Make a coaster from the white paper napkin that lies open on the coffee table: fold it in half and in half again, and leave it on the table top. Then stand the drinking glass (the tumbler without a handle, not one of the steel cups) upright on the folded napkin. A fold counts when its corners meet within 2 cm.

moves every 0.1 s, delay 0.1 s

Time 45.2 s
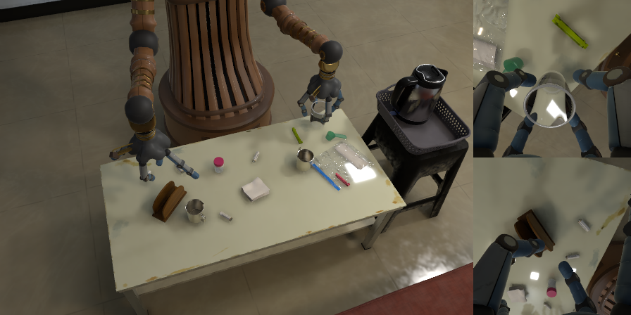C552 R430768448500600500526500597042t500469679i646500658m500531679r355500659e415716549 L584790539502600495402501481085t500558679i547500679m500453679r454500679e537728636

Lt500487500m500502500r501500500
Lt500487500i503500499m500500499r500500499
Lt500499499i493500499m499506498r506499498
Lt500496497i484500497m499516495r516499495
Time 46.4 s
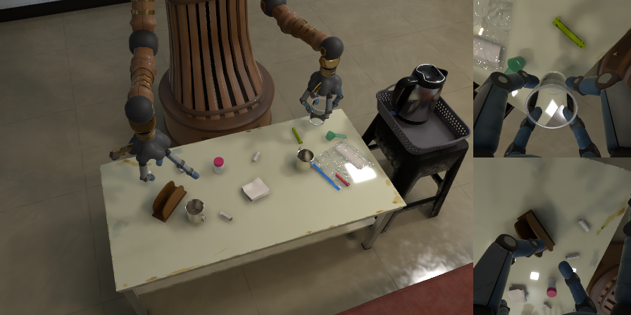C552 R430768448500600500526500597042t500469679i646500658m500531679r355500659e415716549 L584782539503600495402502481066t500544678i545501679m501459679r458502679e537728635

L500462501
L500471501
L500482501
hold
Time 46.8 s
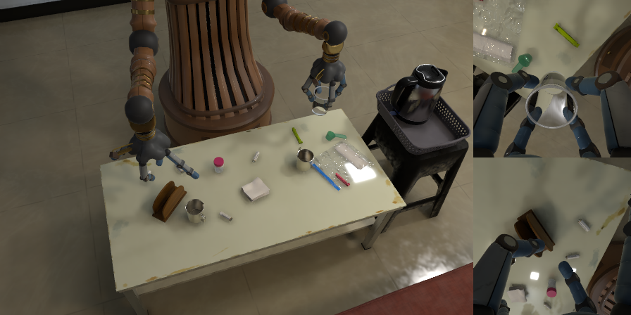C552 R430768448500600500526500597042t500469679i646500658m500531679r355500659e415716549 L584768539503600495402502481066t500544678i545501679m501459679r458502679e538728633

hold
hold
Lt500488496i476496491
L497499497500501500500
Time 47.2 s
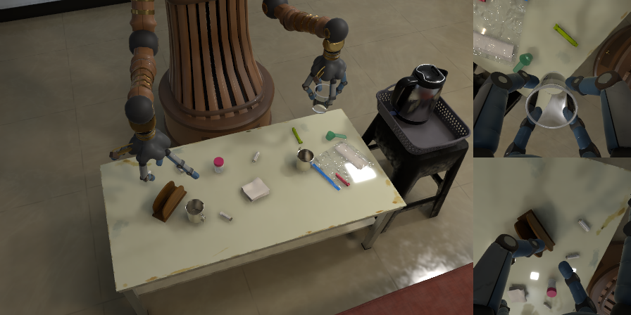C552 R430768448500600500526500597042t500469679i646500658m500531679r355500659e415716549 L584767539502600495402501481066t500544678i545501679m501459679r458502679e538728632

L492498491500502500500
L485498482500504500500
L477499473500506500500i476496490r524496490
L472499467500507500500
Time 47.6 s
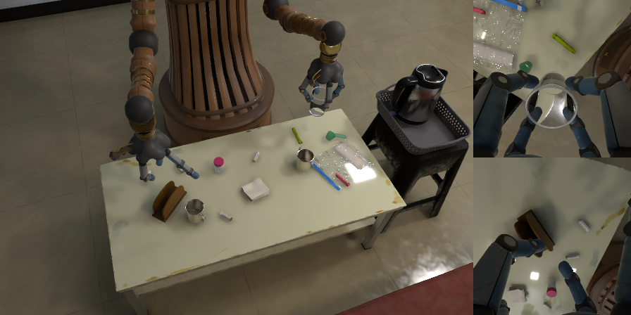C552 R430768448500600500526500597042t500469679i646500658m500531679r355500659e415716549 L578767532502600496401502486066t500544678i545501679m500459679r458502679e540727628

L470499465500507500500
L469498464499507500500
L467499462499508501500
L467499461499509501500
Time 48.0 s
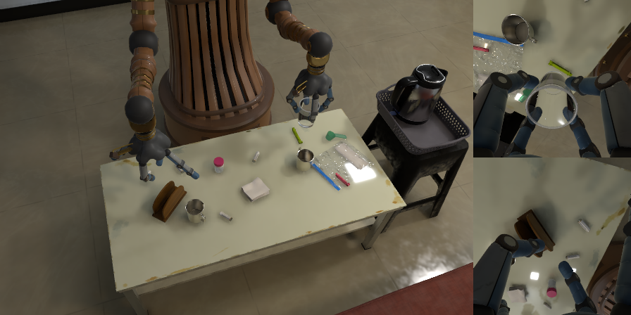C552 R430768448500600500526500597042t500469679i646500658m500531679r355500659e415716549 L564767515502600496400502498066t500544678i545501679m500459679r458502679e541726617

L468499462499508500500
L468498463499508500500
L468498462499508501500
R501499501 L467498461499508501500
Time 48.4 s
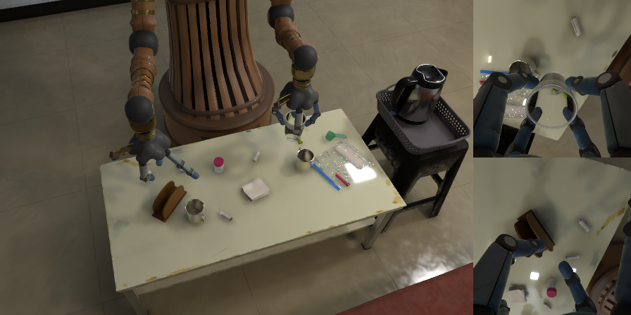C552 R430768448500600500526500597042t500469679i646500658m500531679r355500659e415716549 L550768498501600496401502510066t500544678i545501679m500459679r458502679e542723602

L468498462499508500500
L468498463499508500500
L468497463499508501500
L468497463499508501500
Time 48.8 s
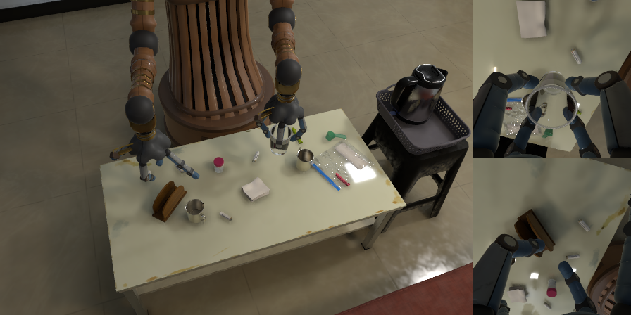C552 R430768448500600500526500597042t500469679i646500658m500531679r355500659e415716550 L535767481501600496402502522066t500544678i545501679m500459679r458502679e541717587

L469498463499508501500
L470499465499507501500
L471500466499507501500t499489496i476496490m499524490r524495491
L476505469498506501500
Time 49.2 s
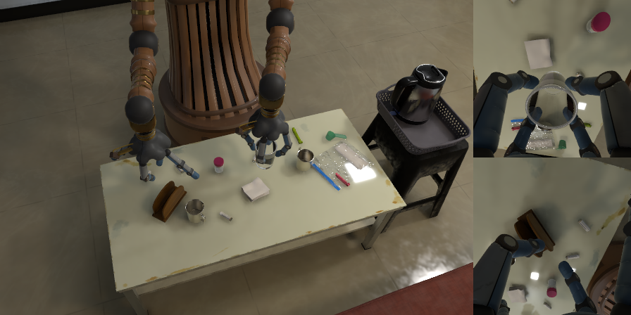C552 R430768448500600500526500597042t500469679i646500658m500531679r355500659e415717550 L521768465500600496406501533066t500544678i545500679m500459679r458502679e537708571

L482512474498505501500
L488519482
L496524489499502500500
L500525494
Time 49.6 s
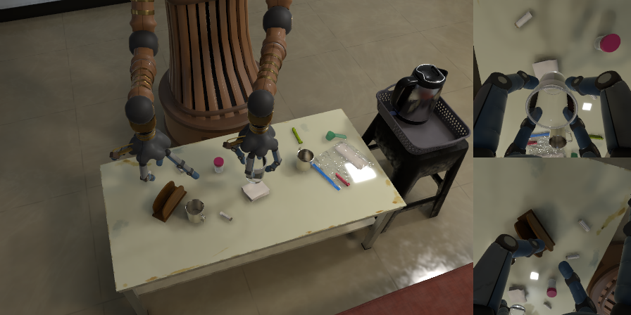C552 R430768448500600500526500597042t500469679i646500658m500531679r355500659e415717550 L515776456500600496407501538066t500544678i544500678m500459679r458502679e534701562

L502523496
L503519496
L503514497
L502510498
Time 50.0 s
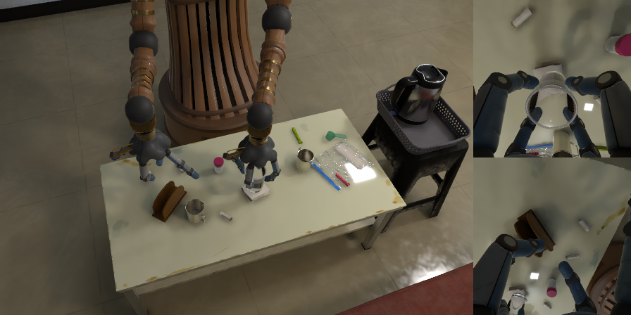C552 R430768448500600500526500597042t500469679i646500658m500531679r355500659e415717550 L516786454500600496407501538066t500544678i544500678m500459679r458502679e533698559

L501507499
L501505500t499490496i476497490r524494490
L501503500
hold
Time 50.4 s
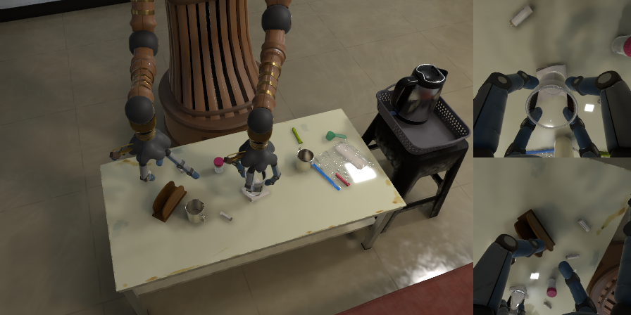C552 R430768448500600500526500597042t500469679i646500658m500531679r355500659e415717550 L516789453500600495407502538066t500544678i544500678m500459679r458502679e533697558

hold
L500499502
hold
hold
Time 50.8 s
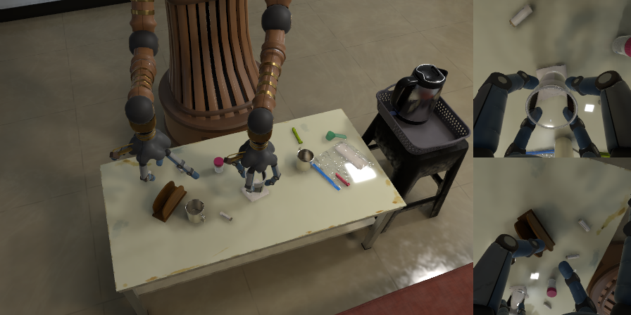C552 R430768448500600500526500597042t500469679i646500658m500531679r355500659e415717550 L516789454500600495407502538066t500544678i545500678m500459679r458502679e533698558

L501500501t500495499i488499496m500513496r513497496
Lt500501500i499500500m500501500r501500500
L500499501i501500500m500499500r499500500
Lt500502500i501500500m500499500r498500500
Lt500502500i501500500m500499500r498500500
Lt500503500i502500500m500498500r498500500
Lt500509500i509500500m500487499r489499499
Lt500514500i514500500m500482499r484499499
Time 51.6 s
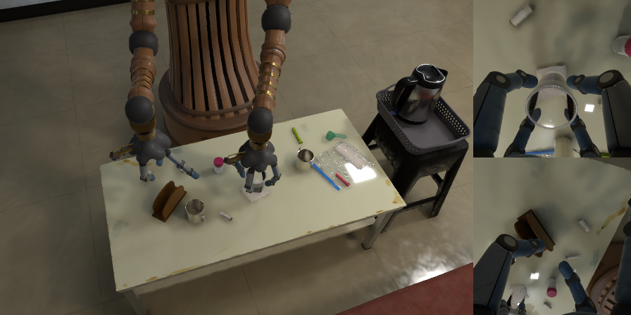C552 R430768448500600500526500597042t500469679i646500658m500531679r355500659e415717550 L516789454500600495407502538073t500548678i548500679m500455680r455502680e533698558

Lt500513500r485499499
Lt500507501r491499500
hold
hold
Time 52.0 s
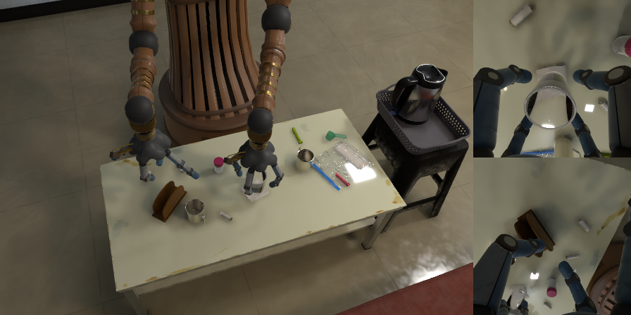C552 R430768448500600500526500597042t500469679i646500658m500531679r355500659e415717550 L516789454500600495407502538104t500562679i561500679m500439679r439501679e533698558

hold
hold
L500495501
L500488501
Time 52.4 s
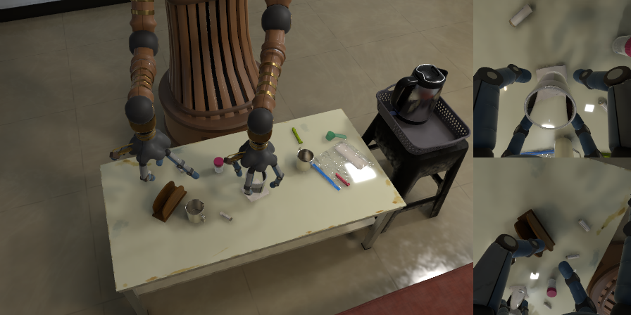C552 R430768448500600500526500597042t500469679i646500658m500531679r355500659e415717550 L516789454500600495407502538104t500562679i561500679m500438679r439500679e533698559

L501479502
L501469502
L503464504499500500500
L506466509498500500500
